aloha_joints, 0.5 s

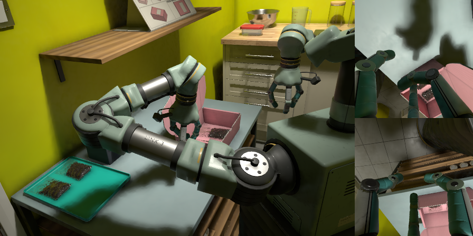R joints 104 35 -73 118 -117 133 129, 384 -139 944, 0 1 -100, 1 100 1, 47, tips 0 -32 146, 27 16 146, -27 16 146. L joints 112 55 -83 134 -122 132 73, 362 266 925, 15 13 -98, 73 66 20, 62, tips 0 -21 111, 43 -24 149, -39 -24 149. Torso joints 184. Base. Camera -357 476 1413, 85 -24 -48, -32 -94 -8
[1.963, 0.965, -1.452, 2.334, -2.130, 2.312, 1.271, 0.43, 0.000, -0.021, 0.111, 0.043, -0.024, 0.149, -0.039, -0.024, 0.149, 1.818, 0.617, -1.277, 2.068, -2.034, 2.326, 2.255, 0.33, 0.000, -0.032, 0.146, 0.027, 0.016, 0.146, -0.027, 0.016, 0.146, 0.184, 0.000, 0.000, 0.000]

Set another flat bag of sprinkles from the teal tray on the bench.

[2.038, 1.340, -1.590, 2.233, -2.215, 2.342, 0.772, 0.43, 0.000, -0.021, 0.112, 0.043, -0.024, 0.149, -0.038, -0.024, 0.149, 1.818, 0.617, -1.279, 2.066, -2.035, 2.326, 2.254, 0.33, 0.000, -0.032, 0.146, 0.027, 0.016, 0.146, -0.028, 0.016, 0.146, 0.184, 0.000, 0.000, 0.000]
